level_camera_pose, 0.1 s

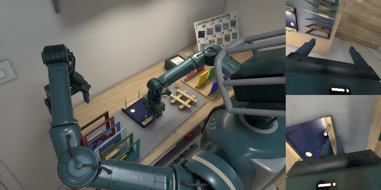R 74 853 735, 0 100 0, 70 0 -71, 17. L -225 546 500, 0 100 0, -68 0 -74, 110. Base. Camera 1694, 2 69 72, 100 -3 0
R519713434500600500570500429017 L444637375500600500432500426110 B500500500

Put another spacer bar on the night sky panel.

R519714434500600500570500429034
